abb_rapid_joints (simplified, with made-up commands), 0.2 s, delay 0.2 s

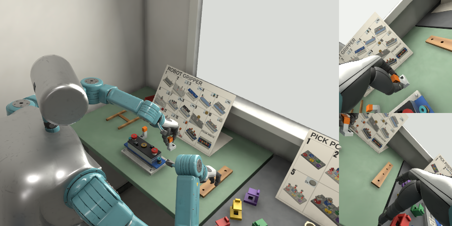R joints 36 35 -14 130 30 -104 33, 488 -255 108, 0 0 -100, 100 0 0, 96, tips 15 -12 123, 21 106 124, 4 106 125. L joints 94 16 -88 95 46 -85 83, 574 21 109, 0 -1 -100, -100 -6 0, 4, tips 15 -32 124, 16 -60 126, 7 -44 67. Torso joints 233. Base. Camera -133 -734 970, 56 60 -57, 75 -67 3
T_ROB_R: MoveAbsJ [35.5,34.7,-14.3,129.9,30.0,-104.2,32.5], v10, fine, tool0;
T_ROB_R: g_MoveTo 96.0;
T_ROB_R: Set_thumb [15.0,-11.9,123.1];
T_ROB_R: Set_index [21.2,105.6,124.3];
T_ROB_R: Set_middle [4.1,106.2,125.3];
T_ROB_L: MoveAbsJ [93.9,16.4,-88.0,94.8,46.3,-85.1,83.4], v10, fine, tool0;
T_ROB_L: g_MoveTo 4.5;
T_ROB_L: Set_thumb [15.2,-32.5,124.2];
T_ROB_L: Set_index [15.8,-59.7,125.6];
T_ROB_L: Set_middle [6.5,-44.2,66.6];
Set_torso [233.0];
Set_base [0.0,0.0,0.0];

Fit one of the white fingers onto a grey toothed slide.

T_ROB_R: MoveAbsJ [35.4,34.7,-14.4,129.8,29.9,-104.1,32.5], v10, fine, tool0;
T_ROB_L: MoveAbsJ [96.4,26.3,-85.6,115.1,50.2,-94.9,90.3], v500, fine, tool0;
T_ROB_L: g_MoveTo 0.0;
T_ROB_L: Set_thumb [17.1,-49.9,118.3];
T_ROB_L: Set_index [18.3,-42.9,119.2];
T_ROB_L: Set_middle [6.5,-44.2,63.2];
Set_base [-0.1,-0.1,0.0];
